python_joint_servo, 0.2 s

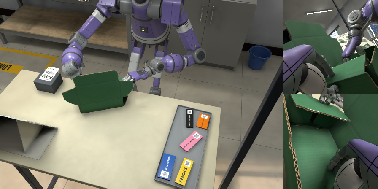R joints 74 35 -38 79 78 -76 -51, 565 -156 818, 1 0 -100, 27 96 0, 42, tips 15 18 124, 21 75 125, 4 76 125, -12 76 122. L joints 35 36 -36 124 13 -24 27, 476 12 873, 49 -50 -71, -61 38 -69, 24, tips 17 -36 121, 21 -71 124, 4 -79 124, -13 -84 121. Torso joints 390. Base. Camera 1414 398 1916, -64 -20 -74, -28 96 -2
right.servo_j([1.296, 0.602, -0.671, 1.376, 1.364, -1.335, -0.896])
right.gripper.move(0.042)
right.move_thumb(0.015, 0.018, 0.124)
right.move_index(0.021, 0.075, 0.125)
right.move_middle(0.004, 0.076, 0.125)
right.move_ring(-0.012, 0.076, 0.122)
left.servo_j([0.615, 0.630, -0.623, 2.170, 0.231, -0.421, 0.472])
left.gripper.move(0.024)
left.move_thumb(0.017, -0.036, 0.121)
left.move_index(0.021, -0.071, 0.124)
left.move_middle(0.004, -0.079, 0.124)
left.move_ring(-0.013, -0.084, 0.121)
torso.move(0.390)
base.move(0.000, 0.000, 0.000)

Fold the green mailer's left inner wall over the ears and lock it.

right.servo_j([1.292, 0.600, -0.673, 1.369, 1.364, -1.332, -0.904])
right.gripper.move(0.044)
right.move_thumb(0.015, 0.017, 0.124)
right.move_index(0.021, 0.077, 0.125)
right.move_middle(0.004, 0.076, 0.126)
left.servo_j([0.619, 0.575, -0.627, 2.147, 0.174, -0.432, 0.445])
left.gripper.move(0.020)
left.move_thumb(0.016, -0.031, 0.123)
left.move_index(0.021, -0.067, 0.124)
left.move_middle(0.004, -0.071, 0.124)
left.move_ring(-0.013, -0.071, 0.121)
